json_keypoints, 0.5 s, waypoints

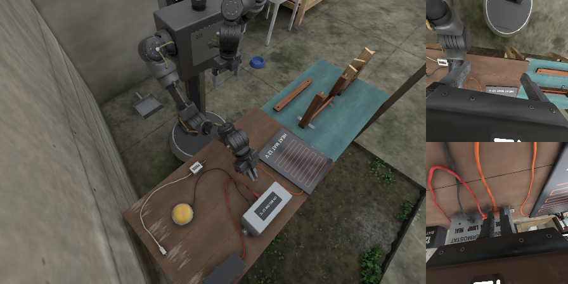R 681 -186 75, 55 9 -83, -16 99 0, 13. L 312 -53 293, 0 0 -100, 0 100 0, 110. Base. Camera 853 -560 964, -40 33 -85, 62 79 1
{"right": {"points": [614.9, -196.9, 174.0, 683.8, -202.4, 74.6, 678.6, -170.0, 74.6]}, "left": {"points": [312.1, -52.8, 413.0, 311.9, 12.2, 293.0, 312.0, -117.8, 293.0]}, "base": [0.0, 0.0, 0.000]}

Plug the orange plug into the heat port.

{"right": {"points": [650.8, -309.9, 166.3, 718.8, -311.8, 66.9, 716.5, -291.9, 67.0]}, "left": {"points": [312.4, -53.3, 412.9, 312.2, 11.7, 292.9, 312.3, -118.3, 292.9]}, "base": [-0.1, 0.0, 0.000]}
